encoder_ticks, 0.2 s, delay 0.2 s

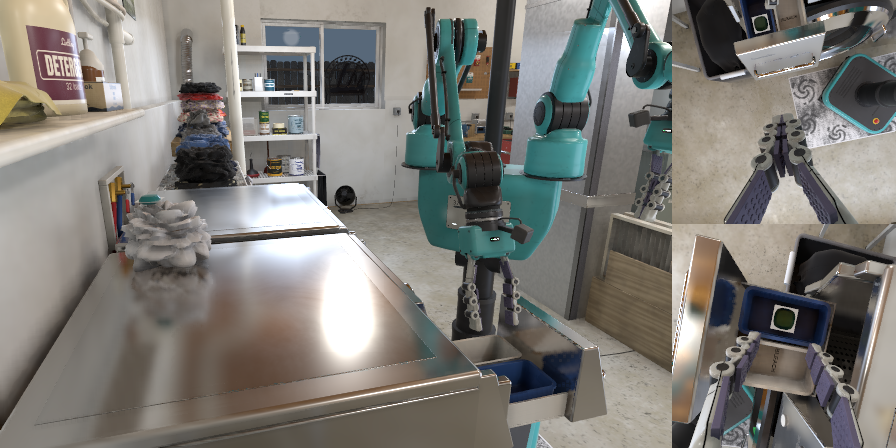R joints -26 62 138 6 73 -20, 656 159 1006, 21 22 -95, 71 -71 -1, 58. L joints 31 20 135 15 86 -77, 467 367 1181, 18 -18 -97, -71 -71 0, 0. Torso joints 380. Camera 1401 271 1385, -83 -48 -28, -50 87 0
1750,2753,3614,2119,2878,1825,58,2403,2273,3581,2215,3030,1174,0,380

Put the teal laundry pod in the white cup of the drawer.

1752,2713,3612,2107,2868,1857,58,2403,2272,3581,2215,3030,1174,0,380
